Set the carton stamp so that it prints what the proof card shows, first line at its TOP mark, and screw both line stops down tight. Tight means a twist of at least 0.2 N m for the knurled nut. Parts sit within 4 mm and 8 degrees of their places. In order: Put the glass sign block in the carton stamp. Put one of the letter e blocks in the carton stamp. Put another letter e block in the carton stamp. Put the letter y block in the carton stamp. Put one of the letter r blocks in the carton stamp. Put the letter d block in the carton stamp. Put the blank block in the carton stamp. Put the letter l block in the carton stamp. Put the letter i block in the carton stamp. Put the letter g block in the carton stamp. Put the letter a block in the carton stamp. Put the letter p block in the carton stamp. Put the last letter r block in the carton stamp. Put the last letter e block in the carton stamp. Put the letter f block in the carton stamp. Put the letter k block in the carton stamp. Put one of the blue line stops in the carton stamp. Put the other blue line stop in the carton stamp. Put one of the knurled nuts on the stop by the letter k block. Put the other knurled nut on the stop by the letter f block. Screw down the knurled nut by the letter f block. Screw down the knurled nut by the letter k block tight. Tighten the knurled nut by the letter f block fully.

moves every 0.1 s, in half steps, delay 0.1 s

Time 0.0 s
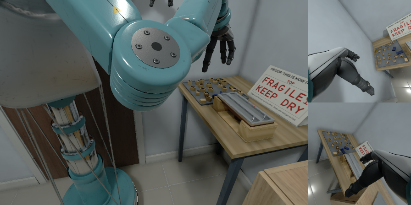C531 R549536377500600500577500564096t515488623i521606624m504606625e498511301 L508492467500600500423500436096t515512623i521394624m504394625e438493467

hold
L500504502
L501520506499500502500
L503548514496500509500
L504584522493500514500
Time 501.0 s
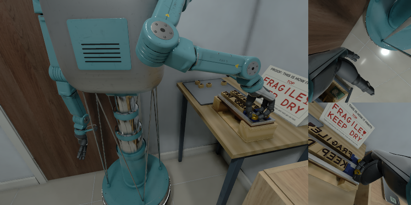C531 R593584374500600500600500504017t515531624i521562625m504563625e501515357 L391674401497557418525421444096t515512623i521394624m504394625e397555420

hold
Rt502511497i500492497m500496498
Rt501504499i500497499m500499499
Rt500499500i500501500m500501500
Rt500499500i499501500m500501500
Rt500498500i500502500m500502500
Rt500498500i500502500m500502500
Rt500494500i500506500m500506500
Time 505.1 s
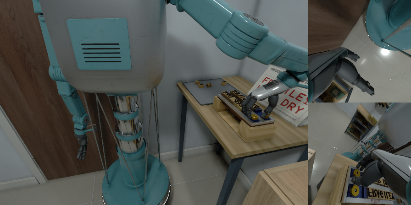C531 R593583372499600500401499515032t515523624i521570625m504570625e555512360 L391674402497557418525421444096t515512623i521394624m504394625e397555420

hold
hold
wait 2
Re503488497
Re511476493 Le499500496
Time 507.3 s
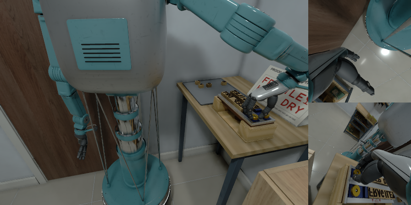C531 R593584372499600500402499519018t515531624i521563625m504564625e557508359 L391674402497557418525421444096t515512623i521394624m504394625e397555420

R498500500500560500500
R500500502500566500500
R500500502500566500500e458528496
R500500502500566500500
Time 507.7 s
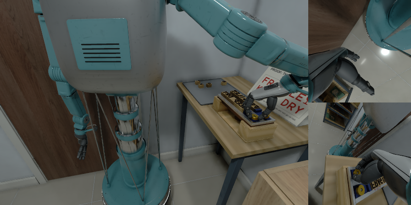C531 R593584372499600500417499556018t515531624i521563625m504564625e552511357 L391674402497557418525421444096t515512623i521394624m504394625e397555420

R500500500500568500500t501512497
R500498500500568498500i500492498
R500498502500566498500t501513496i500491498m500495498
R500500502500566500500
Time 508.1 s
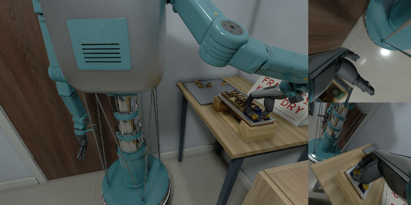C531 R592584373499600500454500589018t515531624i521563625m504564625e541515356 L391674402497557418525421444096t515512623i521394624m504394625e397555420

R500500502500566500500e443508494
R500500502500566500500t501514496
R500500502500566500500t500512497i499493498
R500500502500566498500t500511497e440490493
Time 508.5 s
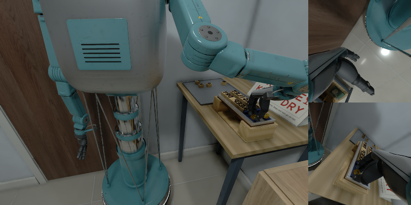C531 R592584373499600500501500600017t515531624i522562625m504563625e529517355 L391674401497557418525421444096t515512623i521394624m504394625e397555420

R500500500500566498500e443476488
R502500500502566500500m501496499
R502500500502568500500t501512497e446488499
R502500500500568498500t501514496i499492498e454466489
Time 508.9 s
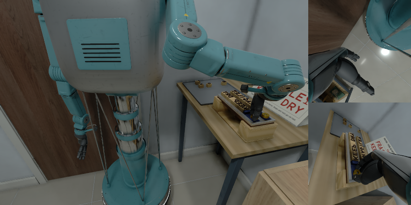C531 R592584373499600500548500588018t515530624i522562625m504563625e517515354 L391674402497557418525421444096t515512623i521394624m504394625e397555420

R500500500500566498500t501516495i499491497m500495498e464460487
R500500500500566500500m500494498 Le500500498
R500500500500568500500
R500500500500568500500e467512515
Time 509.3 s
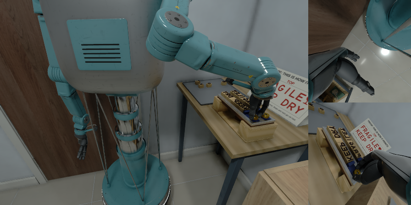C531 R592584373499600500584501554017t515531624i522562625m504564625e508509352 L391674401497557418525421444096t515512623i521394624m504394625e397555419

R502500500502564500500e470524520
R502500500500554500500e478528520 Le499500496
R502500500500540498500t501513497i499493498e486524516
R502500500500522498500t501510497i499494498m500495498
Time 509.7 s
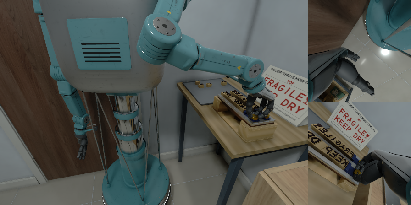C531 R593584374499600500599501512017t515531624i522562625m504564626e502513356 L391674402497557418525421444096t515512623i521394624m504394625e398555421

hold
hold
Rt501509498i499496499m500496499
Rt500503500i500499500m500499500
Rt500499500i500501500m500501500
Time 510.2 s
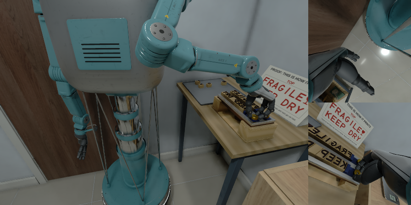C531 R593584374500600500600500503018t515530624i522562625m504563625e501515357 L391674401497557418525421444096t515512623i521394624m504394625e397555420

Rt500499500i500501500m500502500
Rt500499500i500502500m500502500
Rt500498500i500503500m500503500
Rt500495500i500506500m500505500
Rt500494500i500506500
Rt501496500i499504500
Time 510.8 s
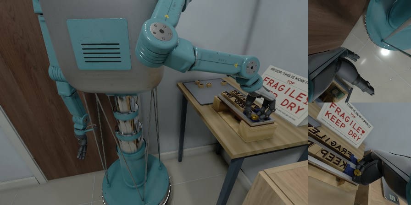C531 R593584374500600500600500503027t514526625i522567625m504568626e501515357 L391674402497557418525421444096t515512623i521394624m504394625e397555420

hold
hold
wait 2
R500494500e502490493
R500486498500498500500
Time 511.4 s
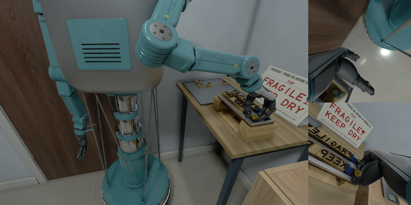C531 R593584374500600500600500502032t515523625i521570625m504570626e501515357 L391674402497557418525421444096t515512623i521394624m504394625e397555420

R500484498500482500500
R500486498500464502500e512468482
R500492498500446502500e512486491 Le501498504
R500498500500434500500e519498493
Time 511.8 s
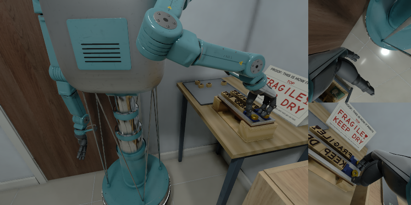C531 R593581373499600500598501520032t515523625i521570625m504570626e503509354 L391674402497557418525421444096t515512623i521394624m504394625e397555421

R500500498500424500500e530498490
R500498498500416500500
R500498500502412500500
R502498500502410500500
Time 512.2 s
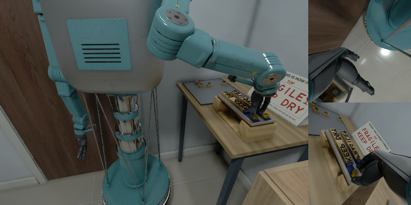C531 R592581373499600499571501570032t515523625i521570625m504570626e509508352 L391674402497557418525421444096t515512623i521394624m504394625e397555419

R500498500502410500500e572512500
R502500500500410500500e571530511 Le501498506
R502500500500410500500e572544523
R501502498498410500500e573548529
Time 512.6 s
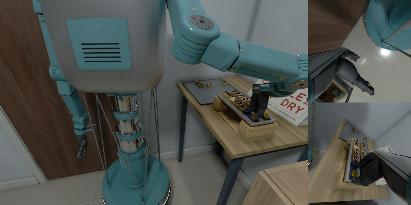C531 R593580373500600500513500599032t515523625i521570625m504570626e524511352 L391674401497557418525421444096t515512623i521394624m504394625e398555421

R501500498498412500500e572528525 Le499500494
R501502498498412500500
R501502498498410500500
R501502498496410501500
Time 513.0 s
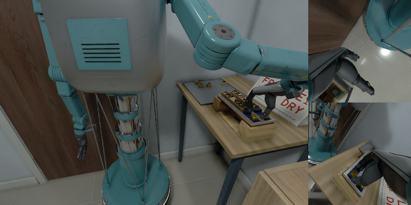C531 R593580373500600501450499587032t515523625i521570625m504570626e539517356 L391674401497557418525421444096t515512623i521394624m504394625e397555420

R502500500498410500500
R502500500498410500500
R500500502500422500500
R500502500500440500500
